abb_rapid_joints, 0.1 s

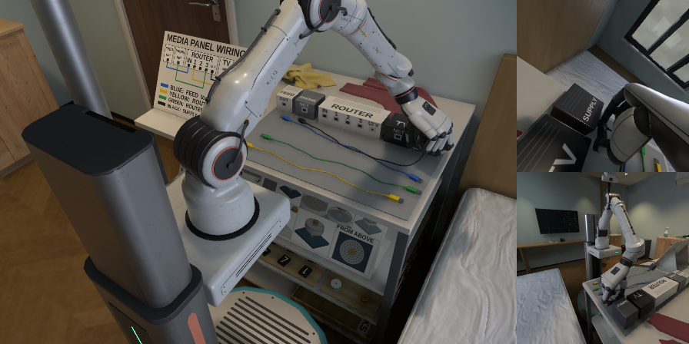R joints 15 46 88 -66 57 97, 661 -289 29, 0 0 -100, -3 -100 0, 0, tips 25 51 154, 26 81 156, 9 64 90, -14 61 80, -31 59 73. Torso joints 545. Base. Camera -373 -469 797, 59 48 -65, 58 -81 -8
MoveAbsJ [15.0,46.3,88.2,-66.0,57.0,97.4], vmax, fine, tool0;
g_MoveTo 0.0;
Set_thumb [24.7,51.2,154.0];
Set_index [26.2,81.2,156.2];
Set_middle [9.3,63.9,89.7];
Set_ring [-14.2,60.8,79.6];
Set_little [-31.2,59.3,72.5];
Set_torso [545.0];
Set_base [0.0,0.0,0.0];

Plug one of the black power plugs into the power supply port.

MoveAbsJ [15.0,46.5,87.7,-65.9,57.2,97.1], vmax, fine, tool0;
Set_thumb [25.8,58.7,150.7];
Set_index [27.7,73.8,153.1];
Set_middle [9.3,64.0,90.0];
Set_ring [-14.5,60.6,79.9];
Set_little [-30.6,58.8,73.1];
